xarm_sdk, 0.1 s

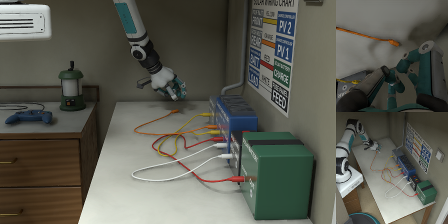R 713 290 71, 58 -1 -82, 82 0 58, 40, tips 0 28 100, 26 -8 108, 16 23 147, -17 23 147, -25 -8 109. Base. Camera -28 -1052 456, 45 85 -28, 89 -46 0
arm.set_servo_cartesian([712.7, 289.8, 71.3, 144.8, 0.3, 89.7])
arm.set_gripper_position(216)
arm.move_thumb(0.0, 28.1, 100.2)
arm.move_index(25.6, -8.1, 108.0)
arm.move_middle(16.5, 22.9, 146.7)
arm.move_ring(-16.6, 22.6, 146.7)
arm.move_little(-25.4, -8.5, 108.7)
base.move(0.0, 0.0, 0.0)

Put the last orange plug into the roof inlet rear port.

arm.set_servo_cartesian([721.4, 312.6, 69.0, 144.7, 0.2, 91.9])
arm.set_gripper_position(215)
arm.move_thumb(0.0, 28.0, 100.3)
arm.move_index(25.7, -8.1, 107.9)
arm.move_middle(16.8, 23.2, 146.8)
arm.move_ring(-16.1, 22.4, 146.9)
arm.move_little(-24.7, -8.2, 108.7)
